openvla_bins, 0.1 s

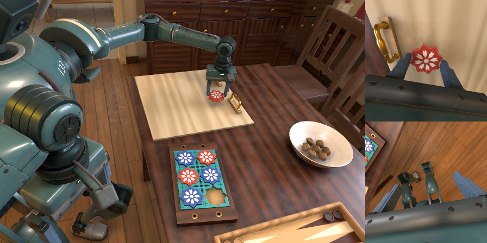R -168 147 428, -8 73 68, -42 60 -68, 110. L 143 -120 1071, -8 73 68, -100 -7 -3, 62. Base. Camera 701, 8 -73 -68

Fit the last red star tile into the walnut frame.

128 128 128 128 128 128 255 126 141 112 128 130 131 126 128 128 128
